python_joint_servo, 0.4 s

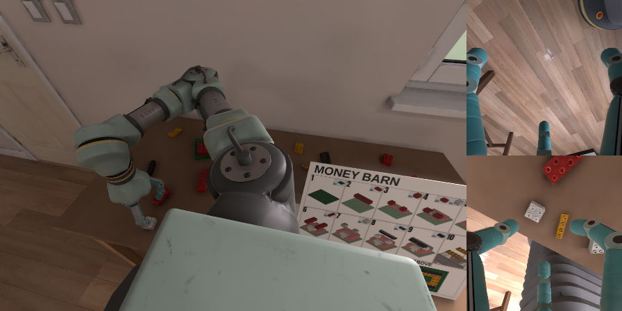R joints 75 64 -81 138 -135 112 33, 334 -275 875, 0 0 -100, -100 -6 0, 73, tips 0 -45 147, 39 22 146, -39 22 147. L joints 110 39 66 113 -71 -115 -28, 50 607 1049, 0 0 -100, 0 -100 0, 142, tips 0 82 147, 71 -41 147, -71 -41 147. Torso joints 330. Base. Head -78 47. Camera 41 -77 1364, 14 -66 -73, -98 -21 0
right.servo_j([1.306, 1.120, -1.419, 2.404, -2.350, 1.948, 0.584])
right.gripper.move(0.073)
right.move_thumb(0.000, -0.045, 0.147)
right.move_index(0.039, 0.022, 0.146)
right.move_middle(-0.039, 0.022, 0.147)
left.servo_j([1.923, 0.678, 1.151, 1.970, -1.231, -2.007, -0.482])
left.gripper.move(0.142)
left.move_thumb(0.000, 0.082, 0.147)
left.move_index(0.071, -0.041, 0.147)
left.move_middle(-0.071, -0.041, 0.147)
torso.move(0.330)
base.move(0.000, 0.000, 0.000)
head.move(-1.357, 0.824)

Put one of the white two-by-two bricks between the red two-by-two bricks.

right.servo_j([1.179, 1.108, -1.468, 2.360, -2.453, 1.839, 0.615])
right.gripper.move(0.052)
right.move_thumb(0.000, -0.031, 0.145)
right.move_index(0.025, 0.014, 0.144)
right.move_middle(-0.025, 0.014, 0.144)
